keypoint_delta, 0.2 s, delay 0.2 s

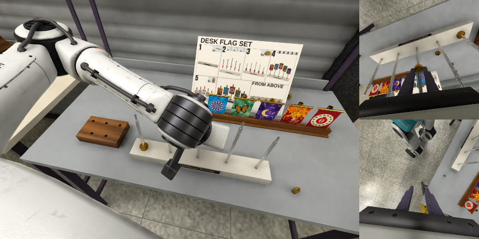R 425 220 -23, 0 100 0, -8 0 100, 38. L 63 386 292, 21 82 54, -93 0 38, 29. Base. Head 25 48. Camera 559, 0 74 67, 100 0 0

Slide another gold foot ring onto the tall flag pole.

R500500500 L499511500526501489473501510 B500500500 E499500
